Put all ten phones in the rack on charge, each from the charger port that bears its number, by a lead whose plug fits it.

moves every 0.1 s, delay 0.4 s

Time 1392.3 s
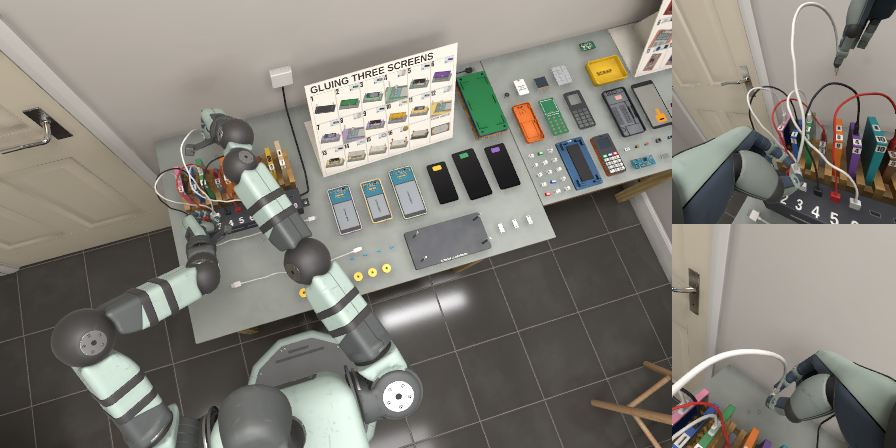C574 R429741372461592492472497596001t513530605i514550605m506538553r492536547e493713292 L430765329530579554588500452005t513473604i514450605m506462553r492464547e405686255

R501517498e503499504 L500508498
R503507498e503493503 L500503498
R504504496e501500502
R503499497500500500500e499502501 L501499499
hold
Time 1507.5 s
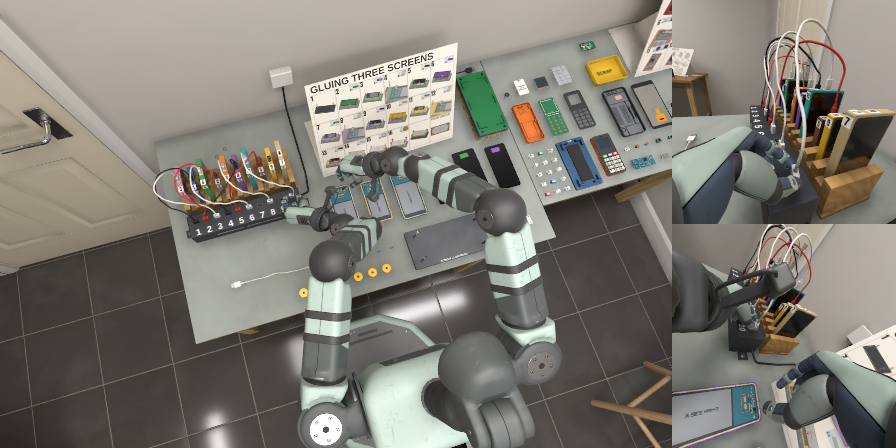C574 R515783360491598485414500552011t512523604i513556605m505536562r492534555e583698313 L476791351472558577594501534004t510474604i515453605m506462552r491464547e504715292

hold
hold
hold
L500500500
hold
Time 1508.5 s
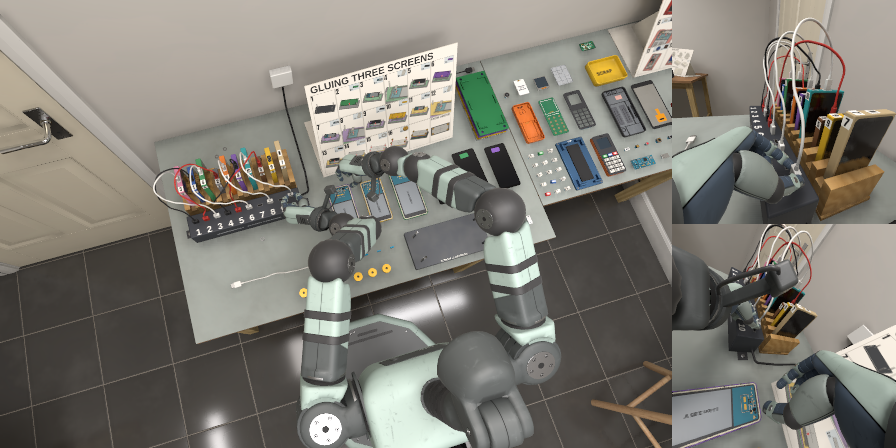C574 R515783361491598485414501552011t512523604i513556605m505536562r492534555e583698313 L476791352472558576594501534004t513475605i514453605m506462552r491464547e504714292

Li501511496
Lt502487496i501513495
hold
hold
L500498499t500490497i502510496
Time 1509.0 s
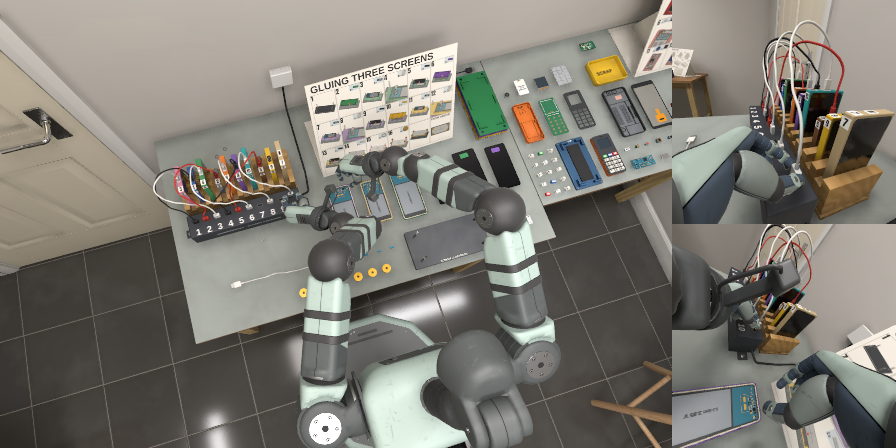C574 R515783361491598485414501552011t512523604i513556605m505536562r492534555e583698313 L476790352473559576594501534005t514474605i513450606m506462552r491464547e504714291

L501497499t499492498i501508497
L501496498t499493498i501507498m500500501
L501496498t499494498i500506498r500500501
Lt500495498m500500502r501500502
L500498499t500496499m500501503r501501502
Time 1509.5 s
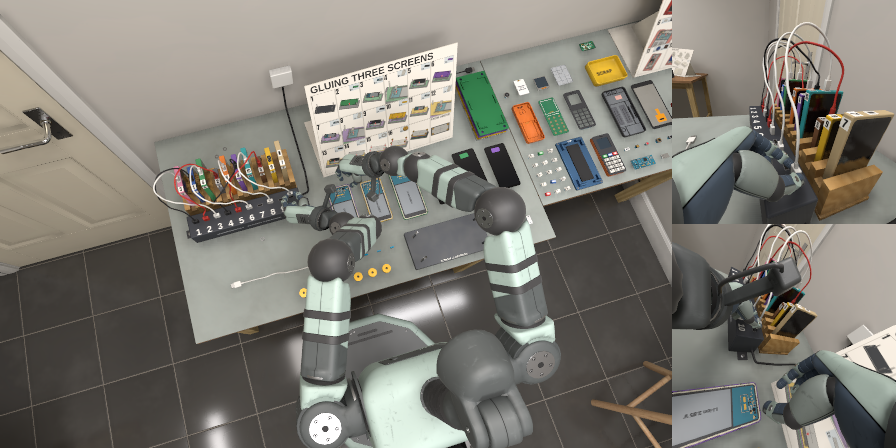C574 R515783361491598485414501552011t512523604i513556605m505536562r492534555e583698313 L476790352472559576594501534005t514474605i514450606m506462552r491464547e504713291

Lr500501502
Li501505499m500500502r500501502
Lt500495499
Lm500500501
hold
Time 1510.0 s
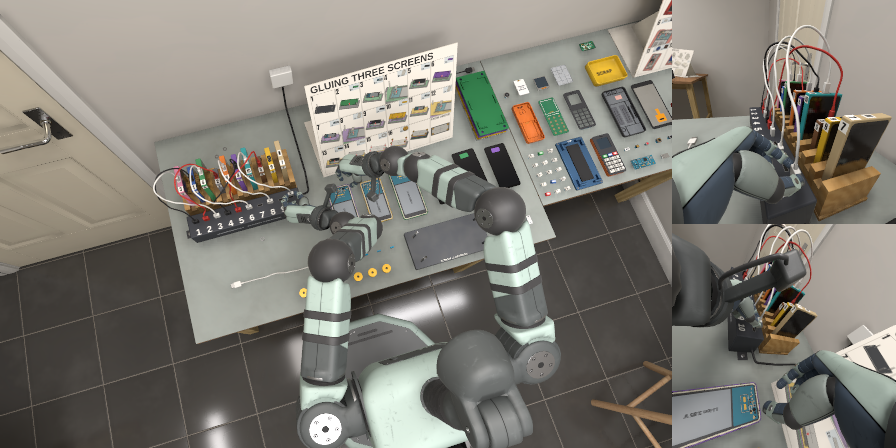C574 R515783361491598485414501552011t512523604i513556605m505536562r492534555e583698313 L477789352472559576594501534006t513475604i513450605m506463554r492464548e504712291

hold
L499500499499501499500
L499501499498501499500
L499500498497502499500t499495499
L499500498497502499500
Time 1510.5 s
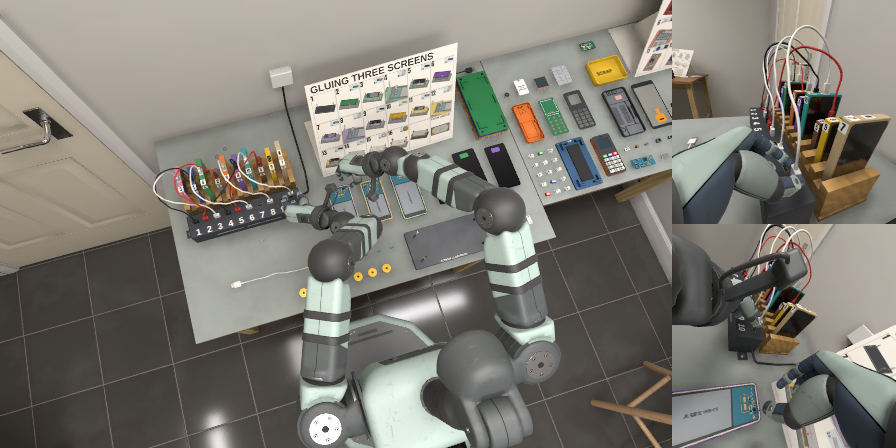C574 R515783361491598485414501552011t512523604i513556605m505536562r492534555e583698313 L477788352472559576594501534006t513475605i513450606m506463557r492465550e504712291

L498500499497502499500
L499501499497502499500
L499500499497502500500
L499500499497501500500
hold
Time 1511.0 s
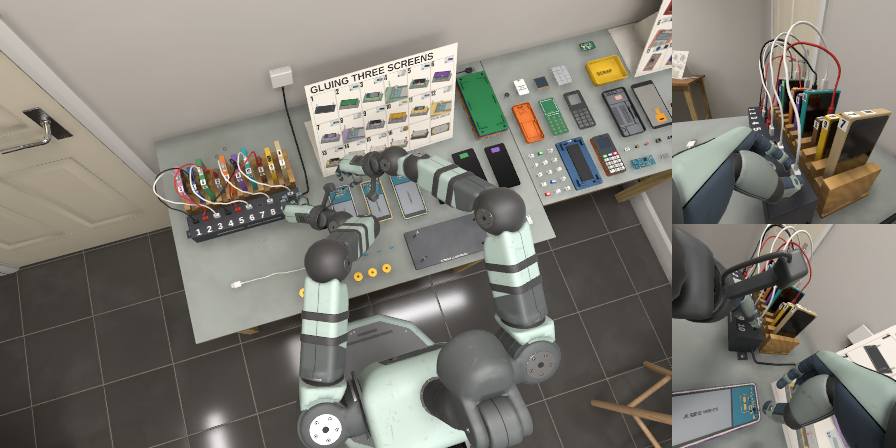C574 R515783361491598485414501552011t512523604i513556605m505536562r492534555e583698313 L476789352476563574595500531006t512475605i513450606m506463557r492465550e502711291

hold
hold
hold
hold
L500499499500500499500
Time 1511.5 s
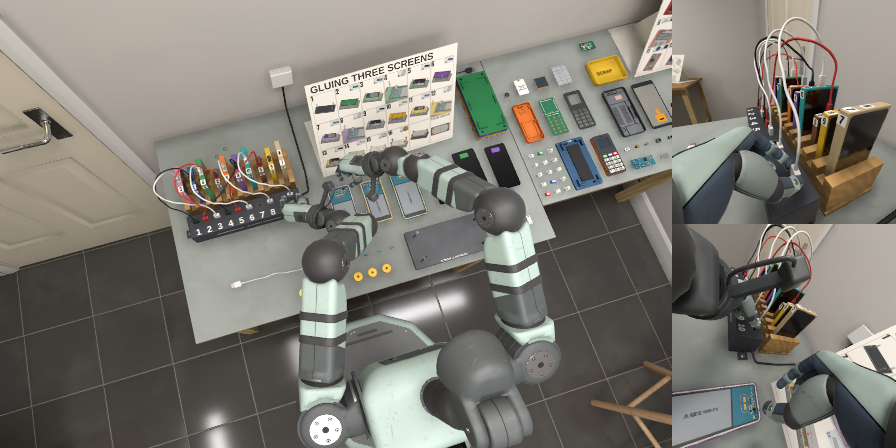C574 R515783361491598485414501552011t512523604i513556605m505536562r492534555e583698313 L476790352477566572596501529006t512475605i513450606m506463557r492465550e501710291

L500500499499499499500
L500500500499498498500
L501500500499498498500
hold
L500500499
L500501499
hold
L500499499
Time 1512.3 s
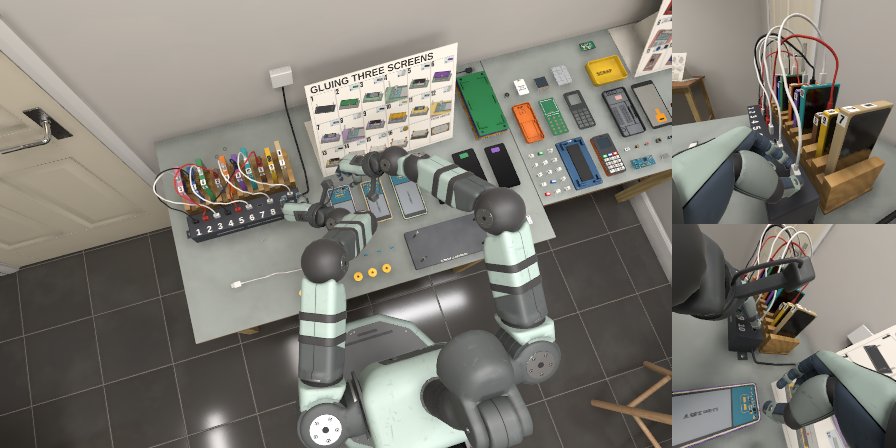C574 R515783361491598485414501552011t512523604i513556605m505536562r492534555e583698313 L476790352477567571595499531005t512475605i513450606m506463557r492465550e501710290

Li501506498
hold
hold
hold
hold
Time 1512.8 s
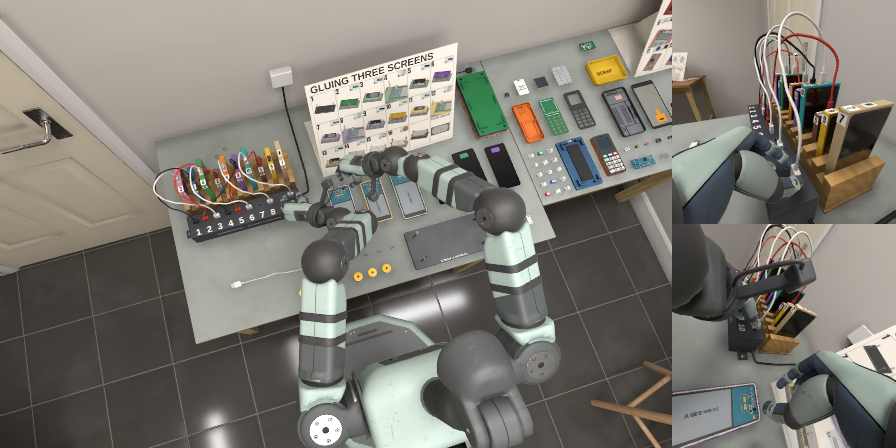C574 R515783361491598485414501552011t512523604i513556605m505536562r492534555e583698313 L476790352478567571595499531005t512475605i513450606m506463557r492465550e501710290

hold
L500500499
L500501499
L501502498
hold
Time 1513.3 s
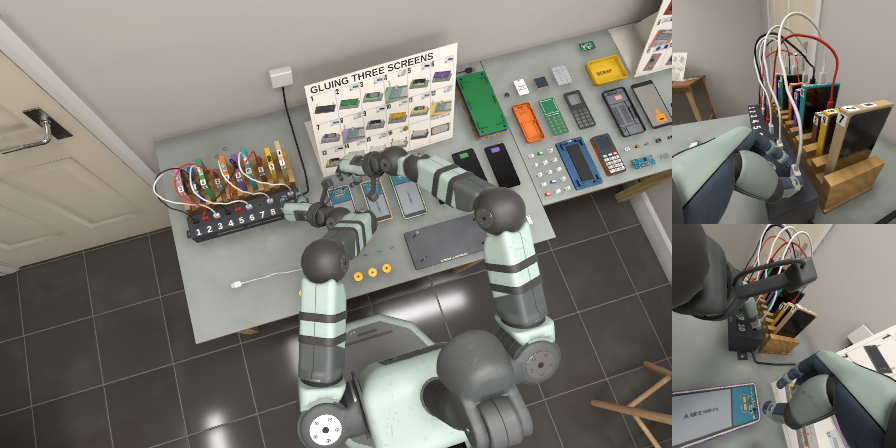C574 R515783361491598485414501552011t512523604i513556605m505536562r492534555e583698313 L476790352478567571595499531006t512475605i514451606m506463557r492465550e501710290

Lt500493498
L500502499t501492498i501506498m500500499r500500499
Lt501491498i501507498r500499499
Lt501490497i501508497m500500498r500499498
Lt501489497i501509497m500500498
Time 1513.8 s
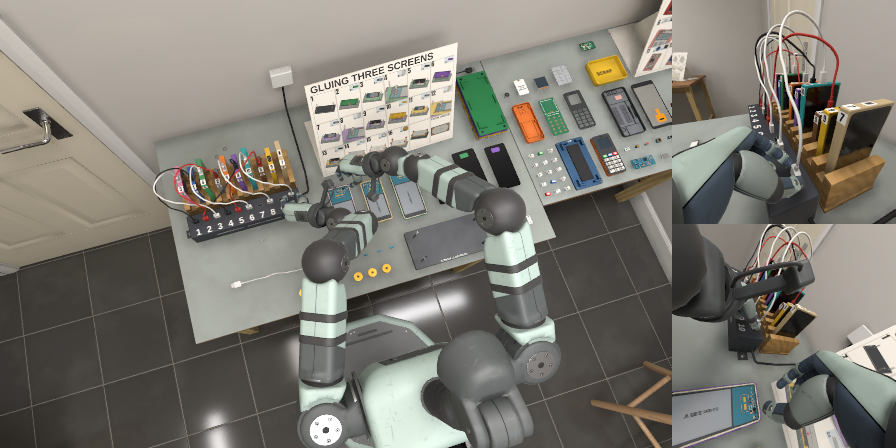C574 R515783361491598485414501552011t512523604i513556605m505536562r492534555e583698313 L476790352477567571595499531006t512476605i514451605m506463557r492465550e501710291

Lt501488497r500499498
Lm500499498
hold
hold
hold
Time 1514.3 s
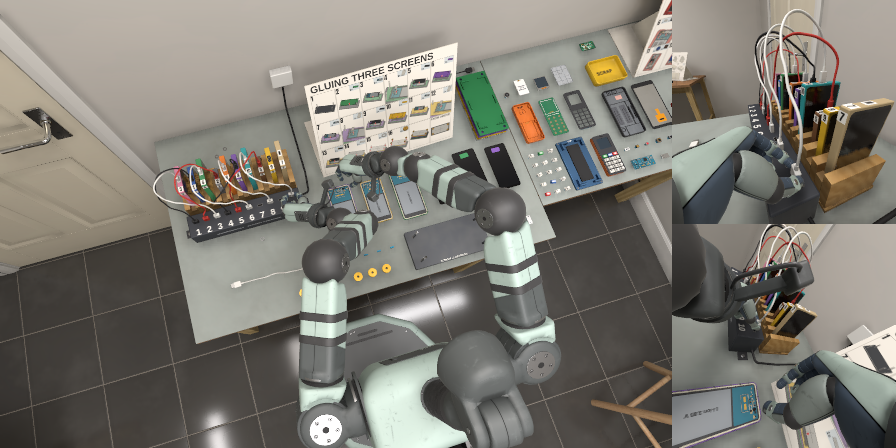C574 R515783361491598485414501552011t512523604i513556605m505536562r492534555e583698313 L476791352477567571595499531005t512475605i514452605m506463555r492464548e501711291

hold
L500500499
hold
L500500499
hold
L501499499
hold
L500500500
Lt502493498i500507498
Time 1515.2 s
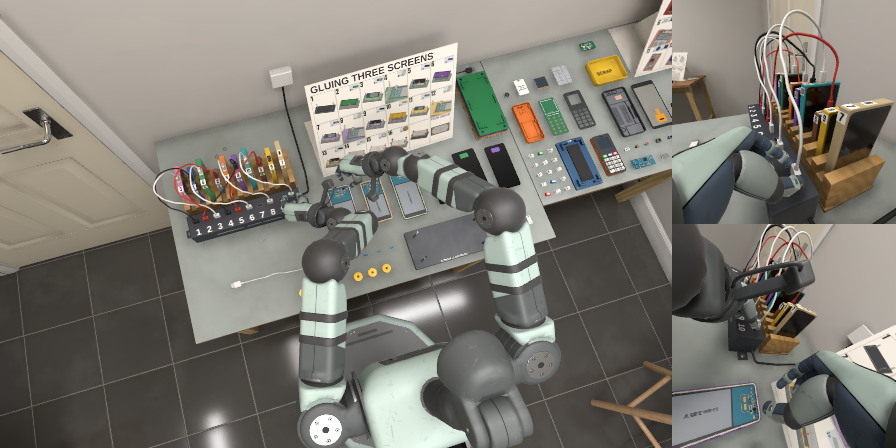C574 R515783361491598485414501552011t512523604i513556605m505536562r492534555e583698313 L476790352477567571595499531005t512475605i514451605m506462553r492464547e501710291

L500500499t502495499i500505499m500500501r500501501
Lt502494499i500506498m500501502r500501502
L500499499t501493498i500507497
Lt501492498i501508497
Li501507498r500500499
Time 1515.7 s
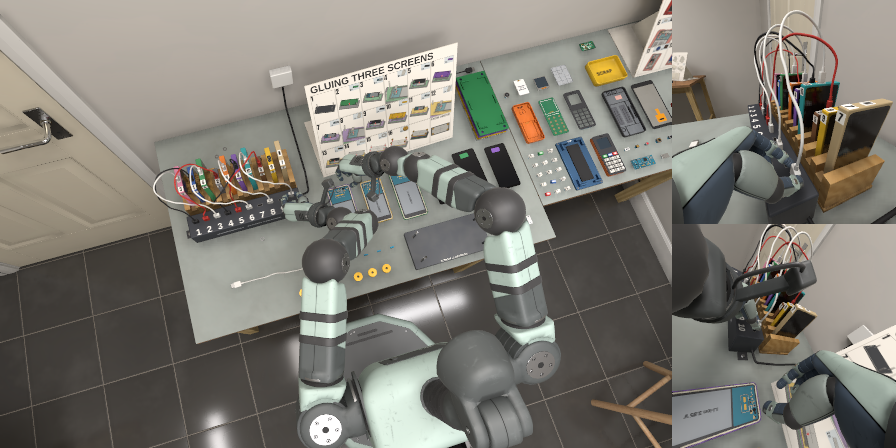C574 R515783361491598485414501552011t512523604i513556605m505536562r492534555e583698313 L476790352477567571595499531006t512475605i514450606m506462553r492464547e501710291

Lt501495499i501505499r499500500
Lm500500501r500500501
Lt501494498i501507498
L500501499t501493498
L500502499
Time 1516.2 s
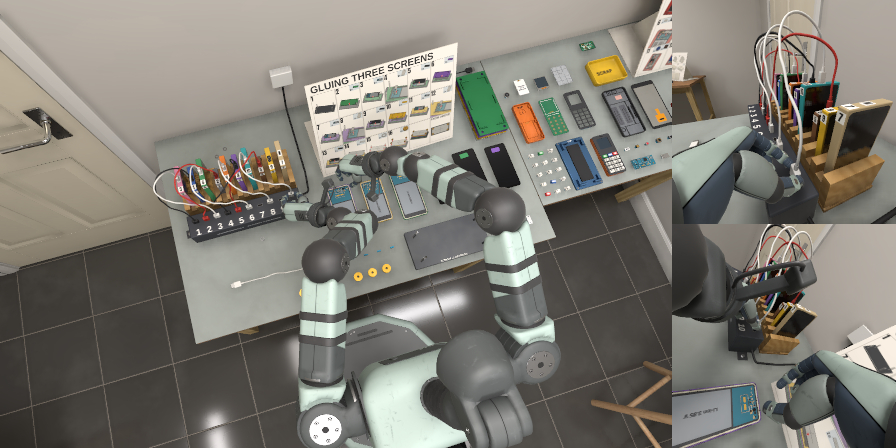C574 R515783361491598485414501552011t512523604i513556605m505536562r492534555e583698313 L476790352478567571595499531005t512475605i513450606m506463555r491465548e501710291

L500503498r500500499
Lt501492498i501509497m500500499
Lt501490497i501510496m500499498r500500498
Lt501488497i502511496r500499498
L500502499t501487496i502512496m500499498
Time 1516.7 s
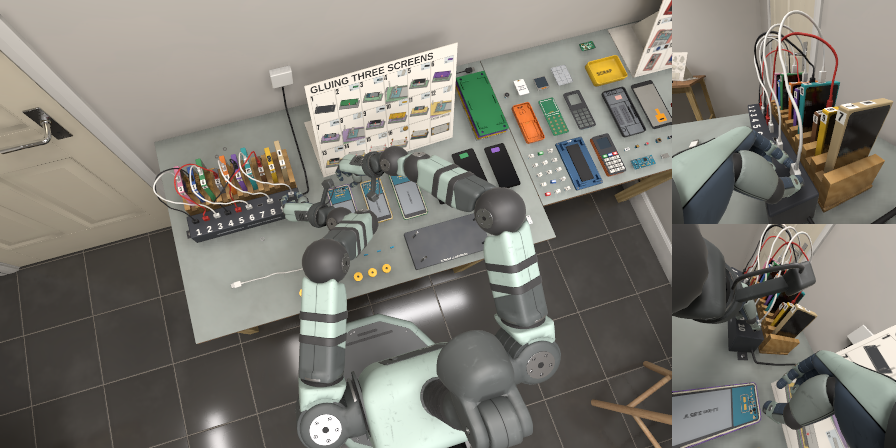C574 R515783361491598485414501552011t512523604i513556605m505536562r492534555e583698313 L476791352477567571595499531005t512475604i514451606m506463556r492465550e501711291

Lt501485495i502513495
L500502499i502514495
hold
L500502499
Lt500486496
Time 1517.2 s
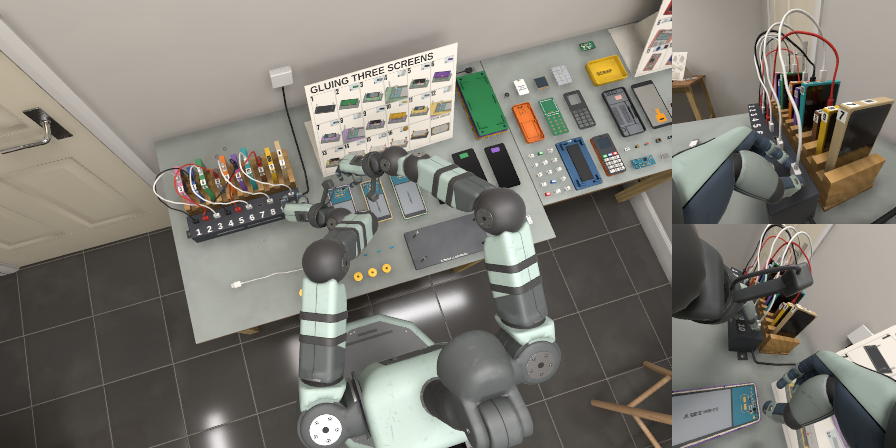C574 R515783361491598485414501552011t512523604i513556605m505536562r492534555e583698313 L476791352477567571595499531005t513475604i514451605m506462553r492464547e501711291

hold
hold
hold
L499503499t501482494i503518492
Lt502473489i504526486
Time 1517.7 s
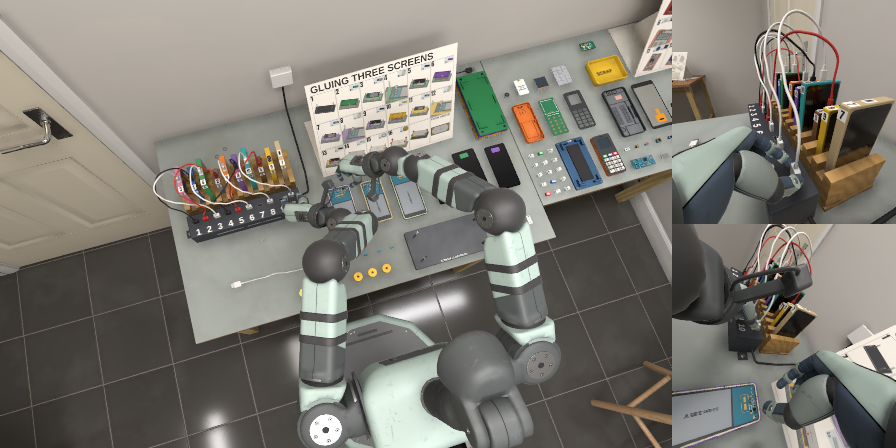C574 R515783361491598485414501552011t512523604i513556605m505536562r492534555e583698313 L476791352477567571595499531005t513474604i514451606m506462553r492464547e501711291

L499504498t503471487i506527485
hold
L499504499
L499504499
hold
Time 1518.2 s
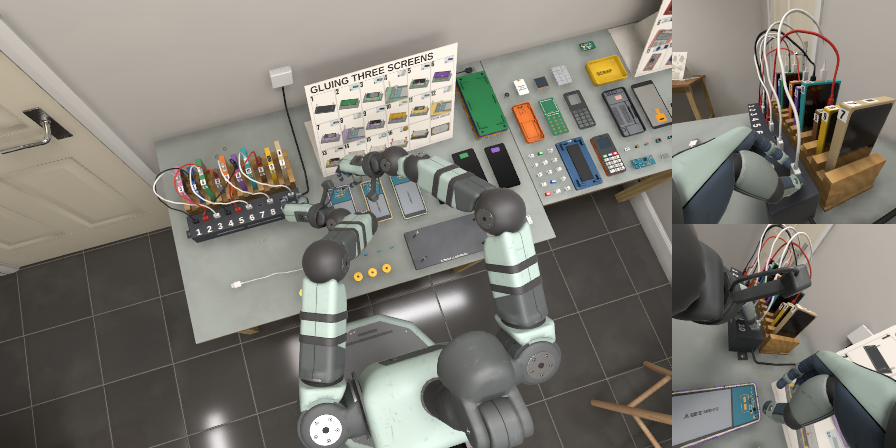C574 R515783361491598485414501552011t512523604i513556605m505536562r492534555e583698313 L476791352477567571595499531005t513474604i514452605m506462553r492464547e501711291

L500505499
hold
hold
Lt501472487i506527485
hold
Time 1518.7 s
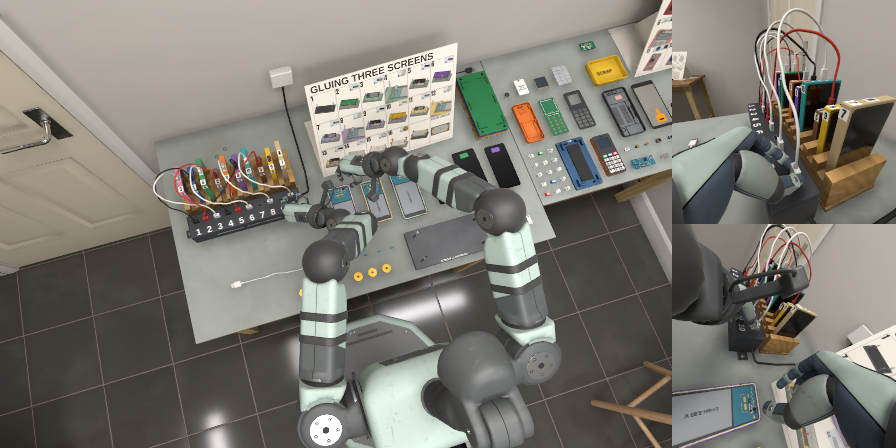C574 R515783361491598485414501552011t512523604i513556605m505536562r492534555e583698313 L476792352477567571595499531004t513474604i513452605m506462553r492464547e501712291

hold
Lt501468485i506530482
L500506499t502466482i507532479
Lt502465482i507533479
L500507499
hold
L500507499
L499506499
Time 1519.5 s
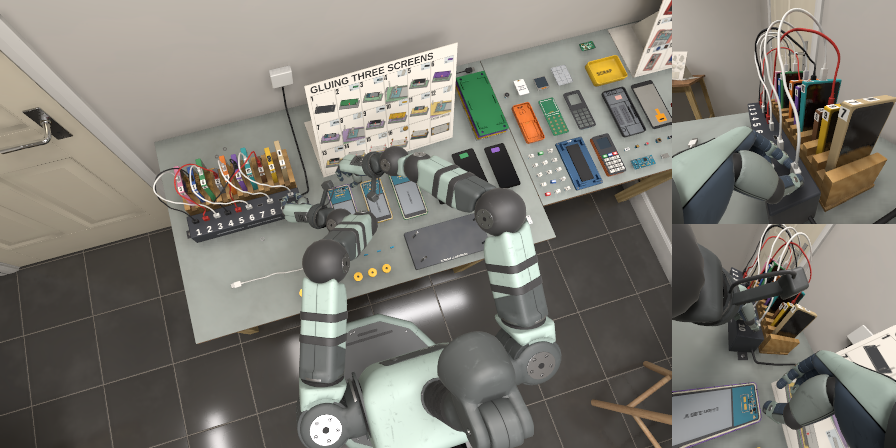C574 R515783361491598485414501552011t512523604i513556605m505536562r492534555e583698313 L476792352477567571595499531004t513474604i514452605m506462553r492464547e501712291

hold
L500506499
L500506499
L500507499
hold
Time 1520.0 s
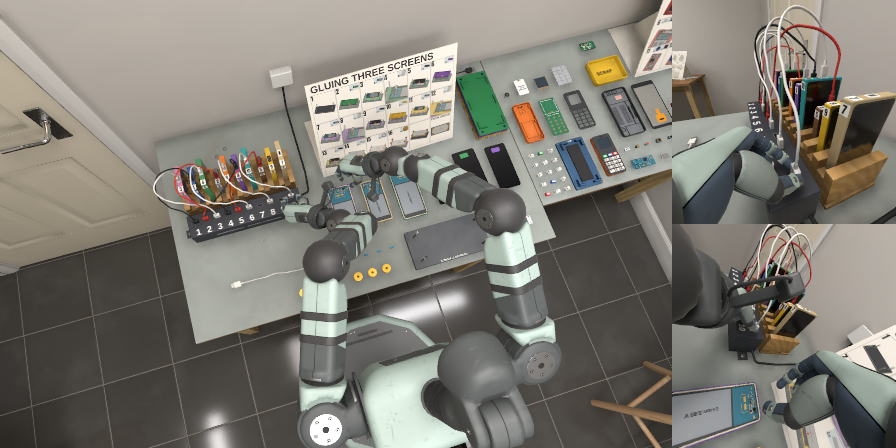C574 R515783361491598485414501552011t512523604i513556605m505536562r492534555e583698313 L476793352477567571595499531004t513474604i514452605m506462553r492464547e502713291

hold
L500507499
hold
hold
L500508499
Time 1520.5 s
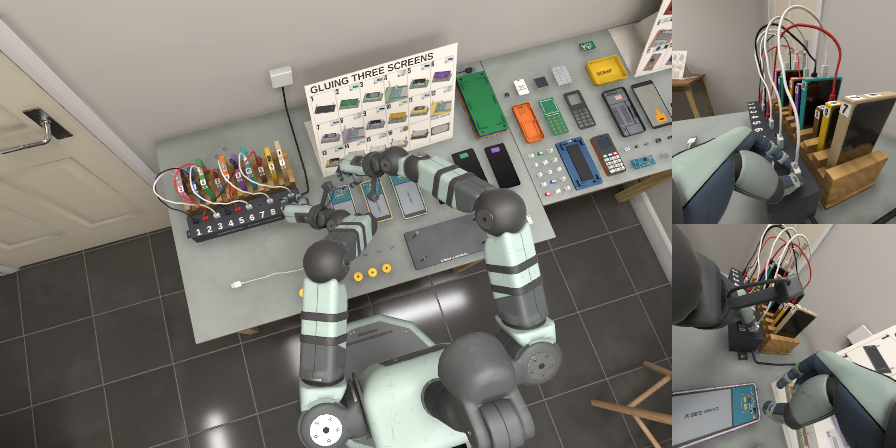C574 R515783360491598485414500552011t512523604i513556605m505536562r492534555e583698313 L476793352477566571595499531004t513474604i514452605m506462553r492464547e502713291

hold
hold
L500507499
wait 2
L500500499
Lt501472488i505526486
L500500499t500490497i501510496
L500499498t501500500i501500500
Lt501500500i501500500
Lt501500500i501500500
Lt501500500
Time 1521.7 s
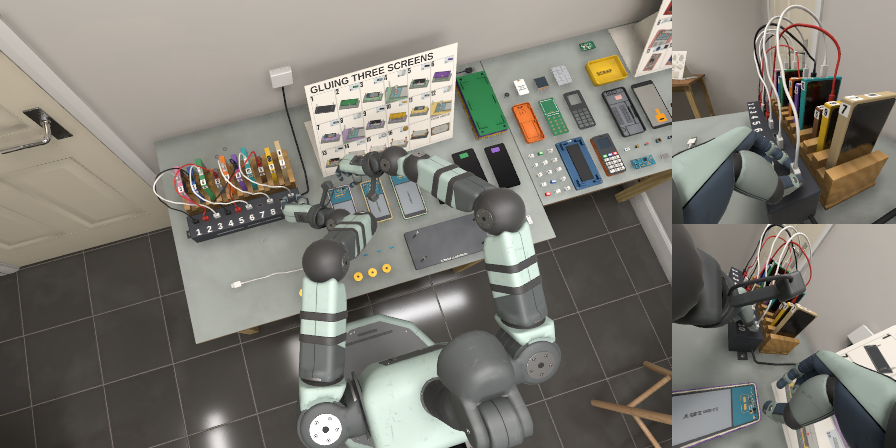C574 R515783361491598485414501552011t512523604i513556605m505536562r492534555e583698313 L476793352478567571595499531004t512474604i514452605m506462553r492464547e501713291

Lt500502499i499498499
Lt500503499i499497499
hold
Lt500501500m500500502r500501502
Lt500498501i500498501m500501505r500502505
Lr500502506
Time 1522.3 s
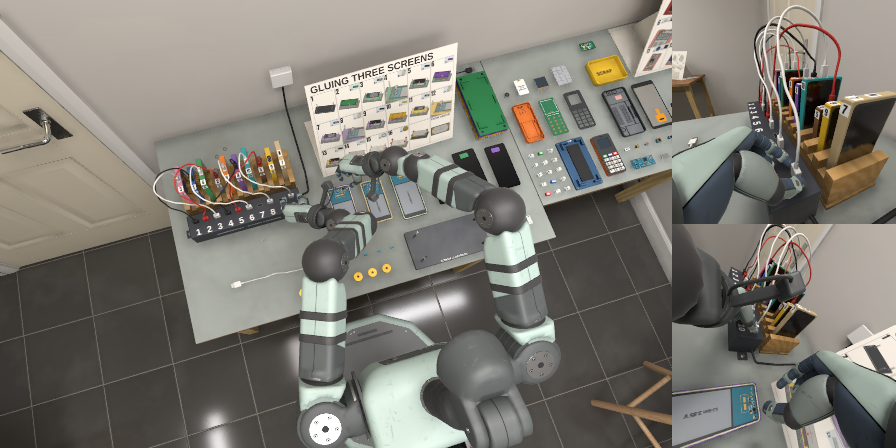C574 R515783361491598485414501552011t512523604i513556605m505536562r492534555e583698313 L476793352478567571595499531009t513477604i514449605m506462553r492464547e501712291

Li499499500r500501505
Lm499501504r500500503
Lr500500502
L500499498
L501495496m500500502
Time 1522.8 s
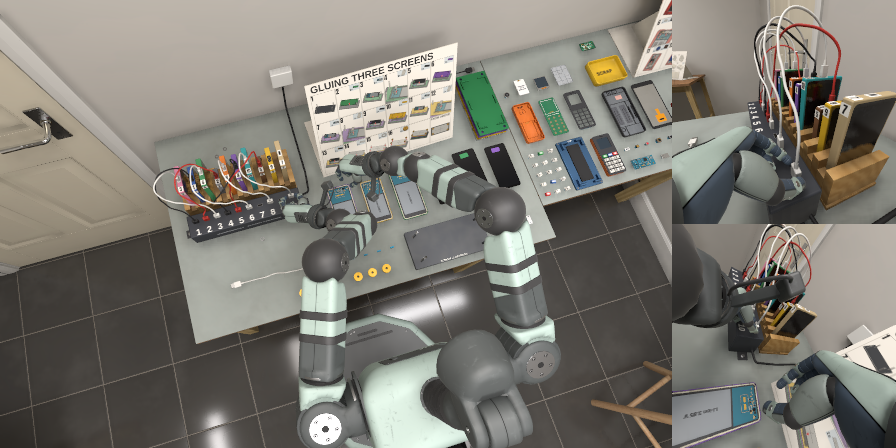C574 R515783361491598485414501552011t512523604i513556605m505536562r492534555e583698313 L476793352478567571595499531010t513477605i513445605m506463558r492466553e501712291

L502489492
L503483487
L504479483
L503476478i500500501e503473490
L502475474t500501500i500499501
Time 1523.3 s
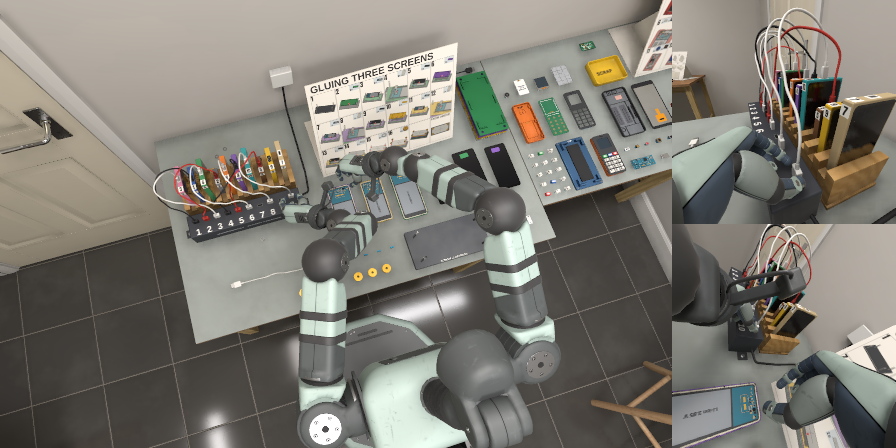C574 R515783361491598485414501552011t512523604i513556605m505536562r492534555e583698313 L477791351478567571595499531009t513477605i513445605m505464561r492466555e501710291

L499478472497502499500i500499500
L497483474495504497500e487472485
L494488475492506496500e487471482
L493490475490507495500i500499500e487471480
L492489475489508495500t500501500
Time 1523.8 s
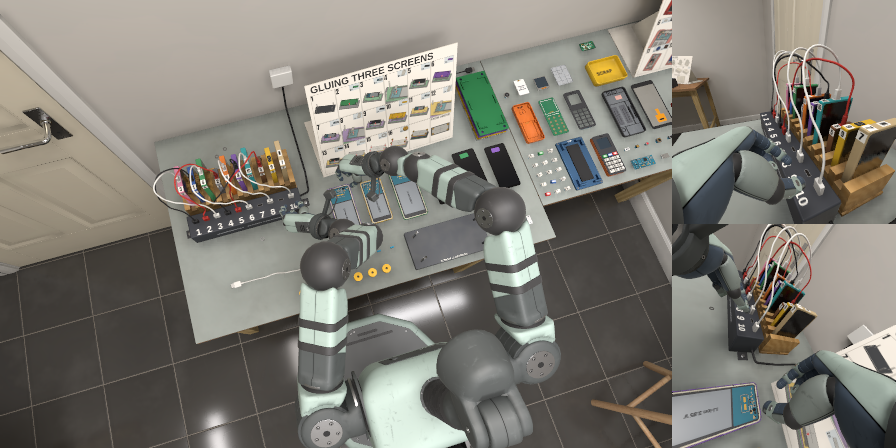C574 R515783361491598485414501552011t512523604i513556605m505536562r492534555e583698313 L478780340479568570595499530011t513477605i513444606m505464562r492466555e500696285

L491489475490509495500i500499500
L490491476490509495500i500499500
L488492476489508495500t500501500i500499500
L487492475489508495500i500499500
L486492475490508495500t500501500
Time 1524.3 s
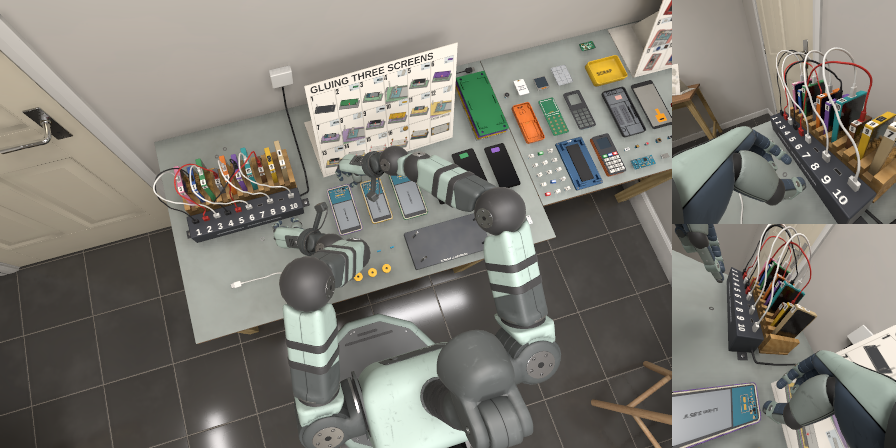C574 R515783361491598485414501552011t512523604i513556605m505536562r492534555e583698313 L475774327493580560598495518012t513478605i513443605m505464562r492466555e491681274

L485492475490509495500i500499500
L483493475489509495500t500501500
L482494476489509495500t500501500i500499500
L481495476490508495500t500501500
L479495477490508495500t500501500i500499500
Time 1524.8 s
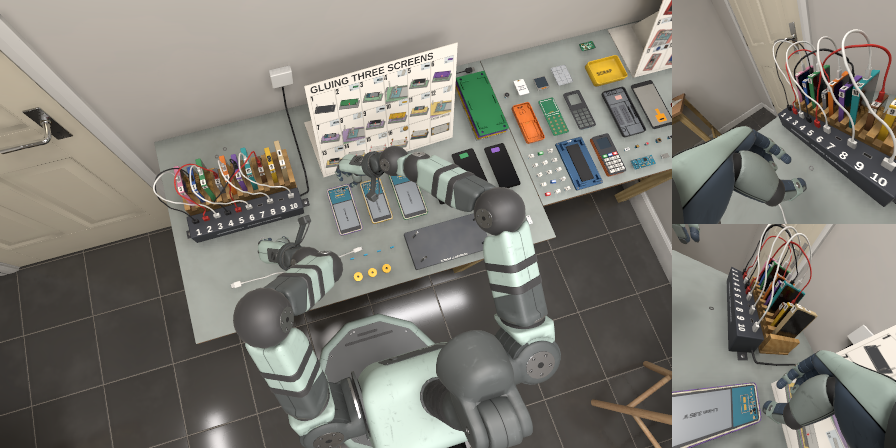C574 R515783361491598485414501552011t512523604i513556605m505536562r492534555e583698313 L469771315507589546599489506013t513479605i513442605m505464562r492466555e478674262

L478496477489509495500t500501500
L476497477489509495500t500501500i499499500
L475497477490508495500t500501500
L475497479491507496500t500501500i500499500
L477497480491507496500
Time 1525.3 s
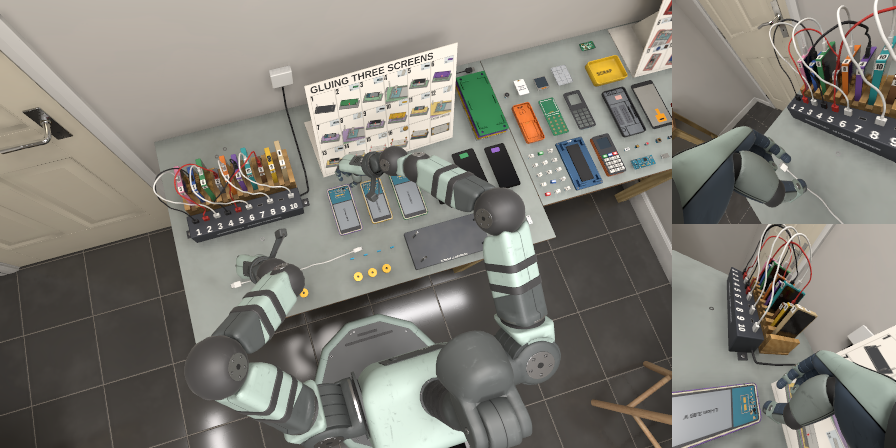C574 R515783361492598485414501552011t512523604i513556605m505536562r492534555e583698313 L458769301523594524597478492015t512480605i513441605m505464562r492466555e460673241

L481498485493506497500t500501500i500499500
L487499490495504498500
L493499494
L499499498499501500500
L501499499
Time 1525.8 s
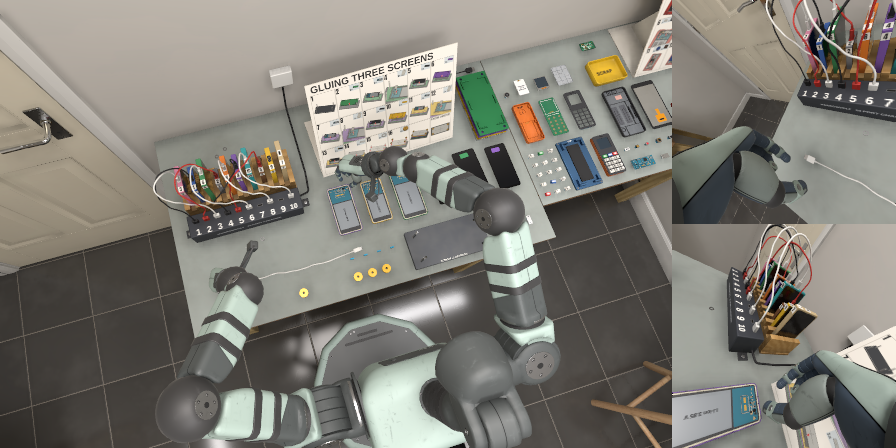C574 R514783361492598485414501552011t512523604i513556605m505536562r492534555e583698313 L447768291533594507594469485017t512481605i513440605m505464562r492466555e453675230

hold
hold
B502499495
B505496487
B510493478
B514490469
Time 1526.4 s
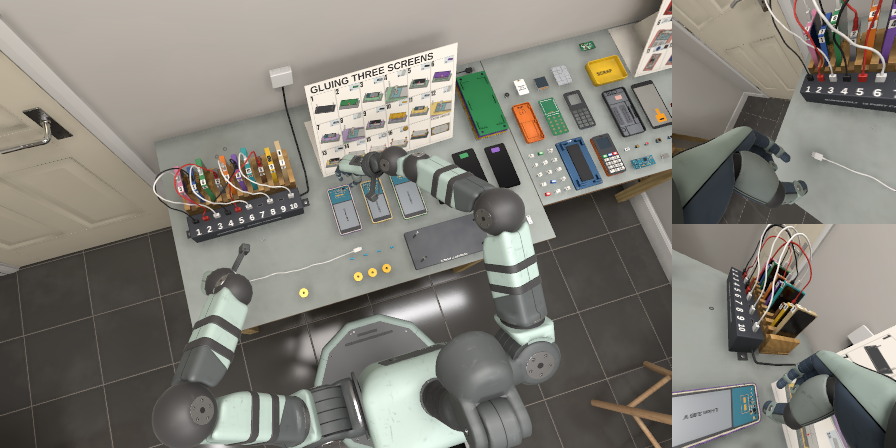C574 R515783361492598485414501552011t512523604i513556605m505536562r492534555e583698313 L444768289534594502593467483017t512482605i513440605m505464562r492466555e451676227

L503499502 B518487459
B521484450
B523481443
B526479436
B529477430
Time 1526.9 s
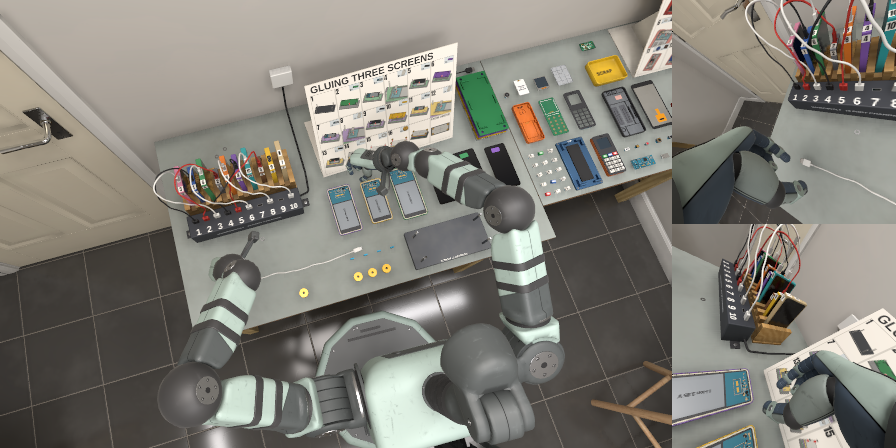C574 R524783367491599485418501557011t512523604i513556605m505536562r492534555e590698316 L450768299534594501592467478017t512482605i513440605m505464562r492466555e453676238

B531476425
B533473420
B534472417
B534471416
B534471414
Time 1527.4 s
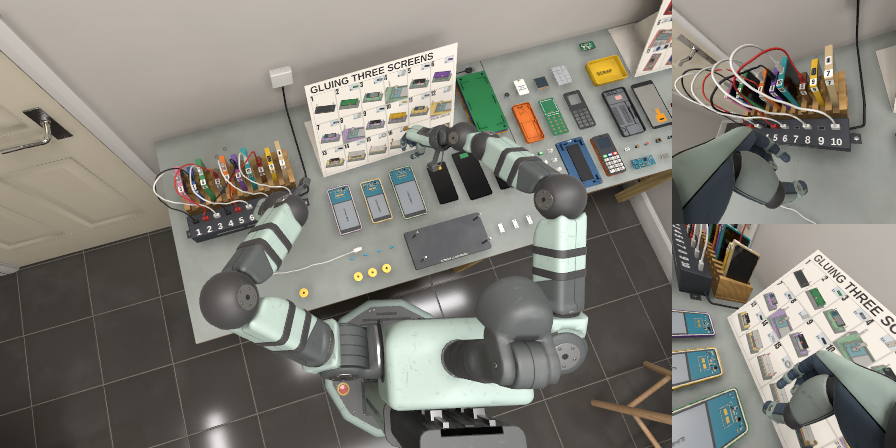C574 R568783387488598488433501575011t512523604i513556605m505536562r492534555e624698322 L480768339533594492584467456017t512482605i513440605m505464562r492466555e471676282

B535472414
B535472415
B534473418
B532473421
B530475425
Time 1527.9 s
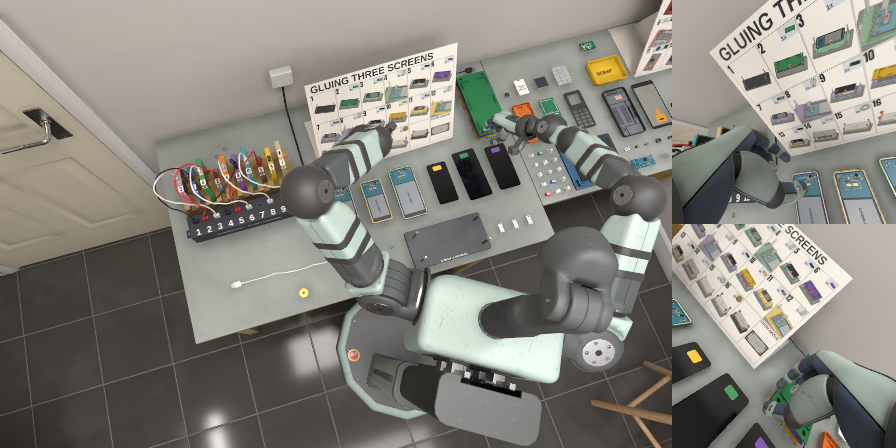C574 R622783396485598492456501590011t512523604i513556605m505536562r492534555e655698319 L524768374530594484569467436017t512482605i513440605m505464562r492466555e497676318

B528477431
B526480438
B523482444
B520485452
B516488461
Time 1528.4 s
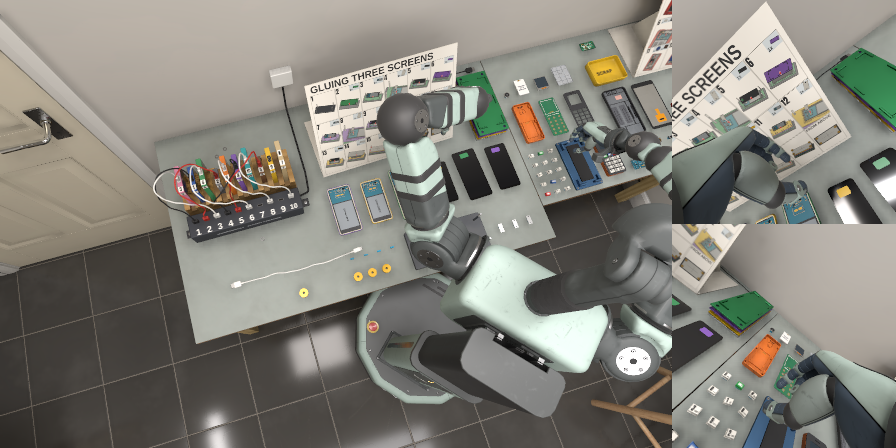C574 R681783389483598496484501599011t512523604i513556605m505536562r492534555e690698306 L581768396524594476548467418017t512482605i513440605m505464562r492466555e538676350

B513490470
B509493479
B505497489
hold
hold
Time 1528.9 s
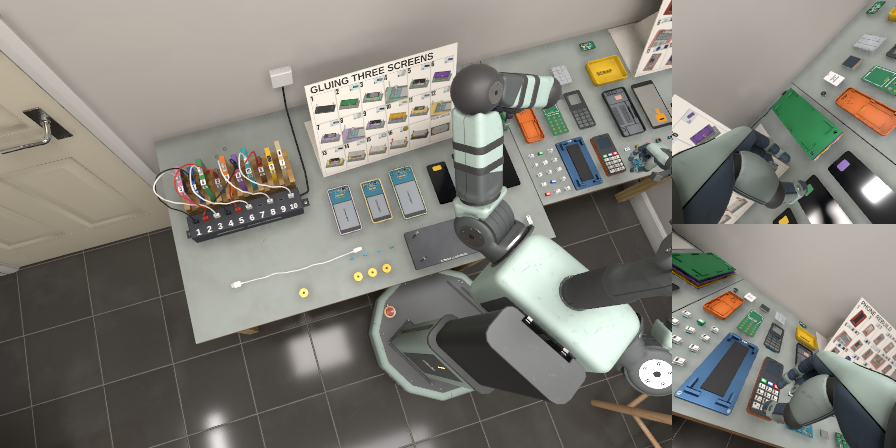C574 R719783375482598500504501600011t512523604i513556605m505536562r492534555e712698291 L623768402518594472530467410017t512482605i513440605m505464562r492466555e573676366

hold
hold
hold
L499499505t500501500i500499500
L495500513
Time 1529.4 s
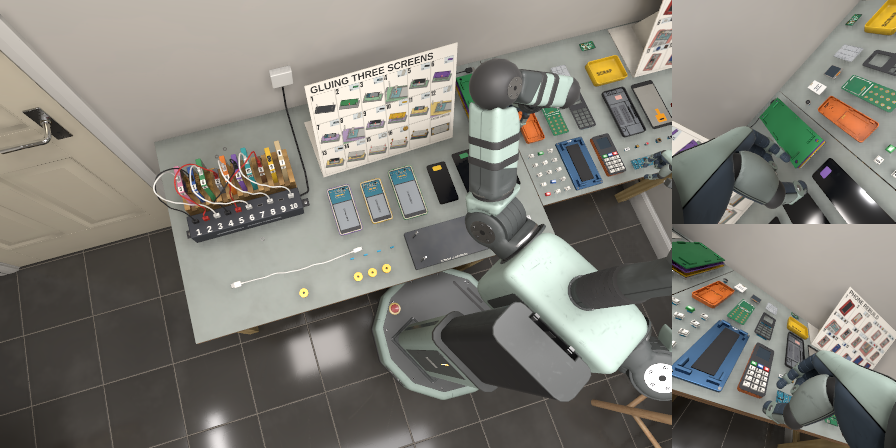C574 R724783372483598501507501600011t512523604i513556605m505536562r492534555e714698289 L628768402518594471527467410017t512482605i513440605m505464562r492466555e576676367

L492501523499500500500t500505500i500496500
L491502529t500501500i500499500
L491505533499500500500t500504500i500497500
L492507535499501500500t501501500i500499500
L492509535499501501500t501504500i500496500
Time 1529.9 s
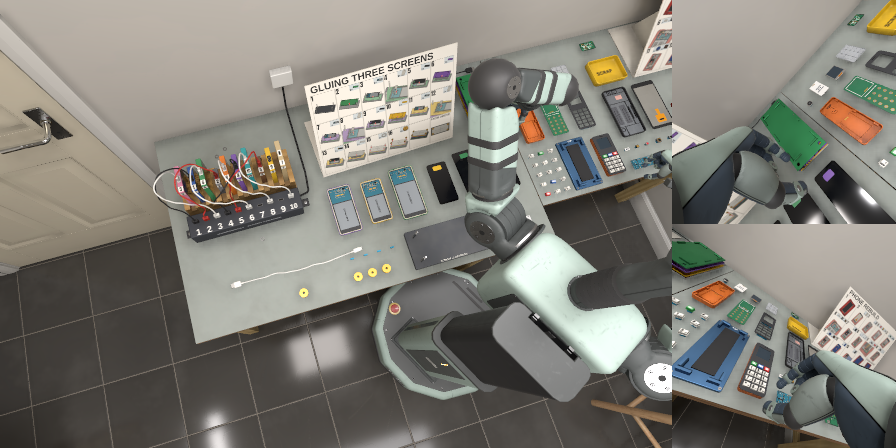C574 R724783372483598501507501600011t512523604i513556605m505536562r492534555e714698289 L627768406518594471527467410018t512482605i513439605m505464562r492466555e576677368

L492511535499500501500t500501500i500499500
L492513534499500500500t500504500i500497500
L493514532499500500500t500501500i500499500
L493515531499500500500t500504500i500496500
L494515531499500500500t500501500i500499500
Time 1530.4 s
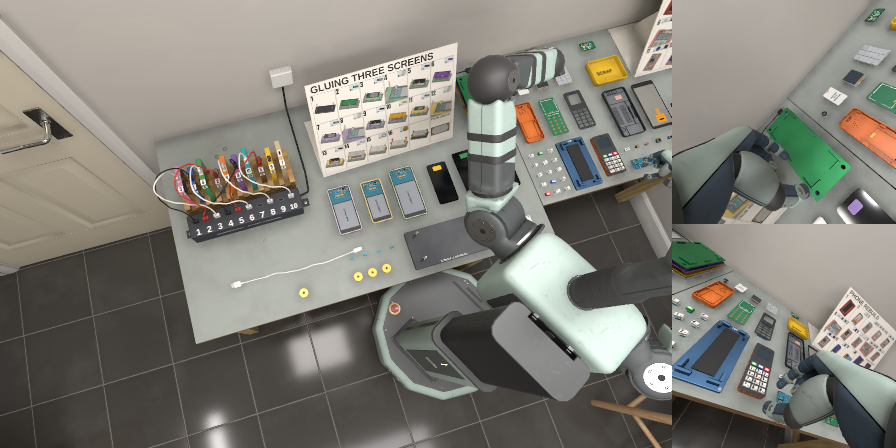C574 R724783372483598500507501600011t512523604i513556605m505536562r492534555e714698289 L623771422517593468527465410024t513486605i513435605m505464562r492466555e579682373

L494516529499501500500t500504500i500496500
L495517527t500507500i500494500
L495520525500500500500t500510500i500490500
L496522523t500511500i500489500
L496523520t500511500i500489500
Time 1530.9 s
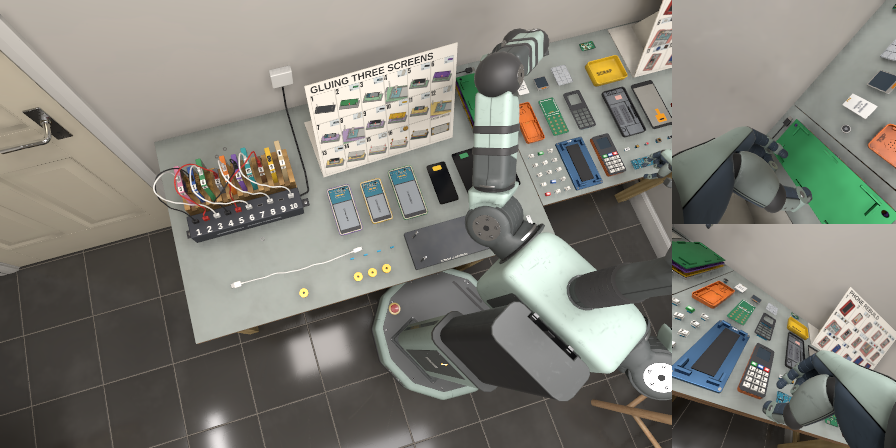C574 R724783372483598501507501600011t512523604i513556605m505536562r492534555e714698289 L619780441517592465527462412029t513490605i513432605m505464562r492466555e588692383

L497523516t500511498i500490498
L497520511
L499515507
L499507503
Lt500501500
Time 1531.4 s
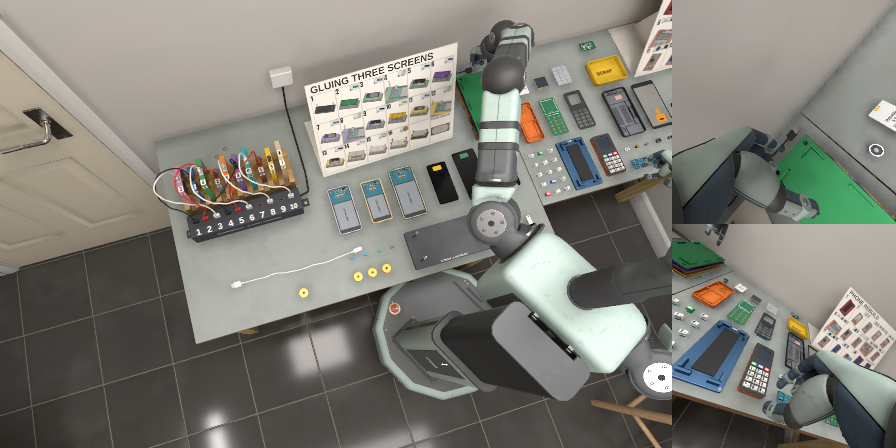C574 R724783372483598501507501600011t512523604i513556605m505536562r492534555e714698289 L617792454516592464526461412053t512505605i512415605m505464562r492466555e594705389

hold
hold
L500499498
hold
L501499498
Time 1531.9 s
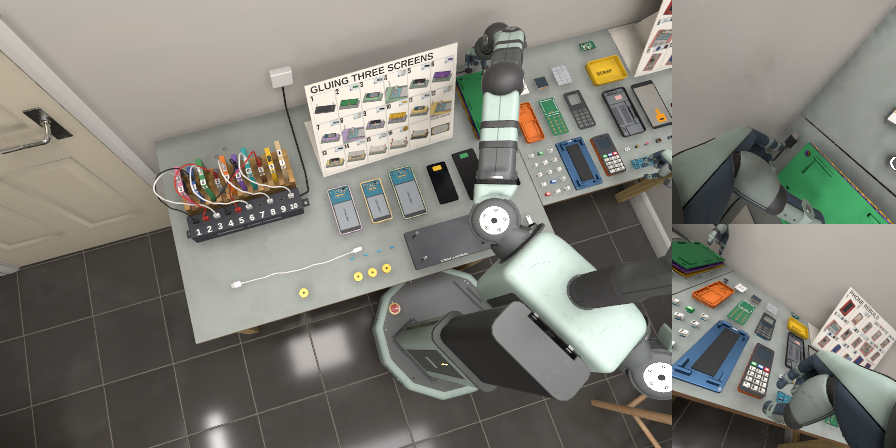C574 R724783372483598501507501600011t512523604i513556605m505536562r492534555e714698289 L616797457516592465526461412059t512511603i512415605m505464562r492466555e596710390

L501498497
hold
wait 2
L500500499
L501502500
L502504501
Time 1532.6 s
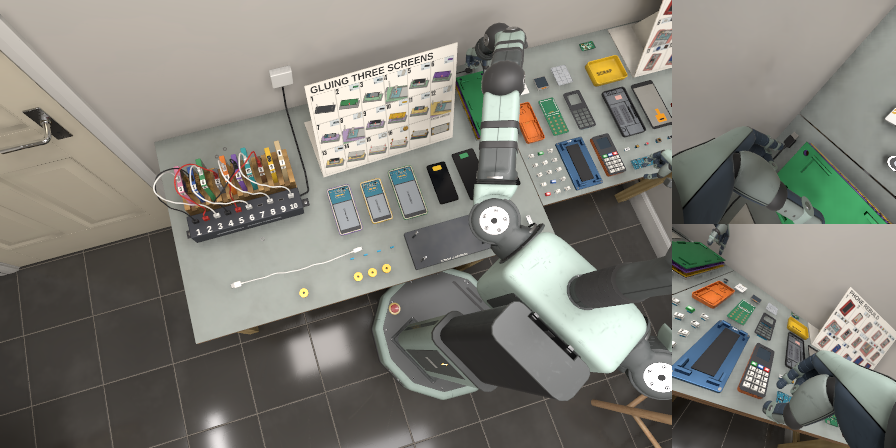C574 R724783372483598500507501600011t512523604i513556605m505536562r492534555e714698289 L617797457516592465527461412059t512511603i512415605m505464562r492466555e596709390

L502504502
L501504502
L501504501500500500500
L502504501
L502504500
L501503500
